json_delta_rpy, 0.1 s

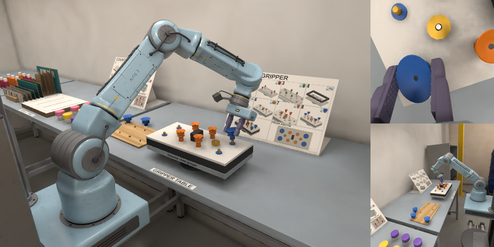R 519 -158 992, -51 10 -85, 19 98 0, 36. Base. Camera -243 -644 1370, 69 62 -37, 66 -75 -4

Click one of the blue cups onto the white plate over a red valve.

{"arm": {"position": {"x": 0.7, "y": -1.5, "z": -1.0}, "rotation": {"roll": 1.6, "pitch": 0.1, "yaw": 0.0}, "grip": 0.44}}
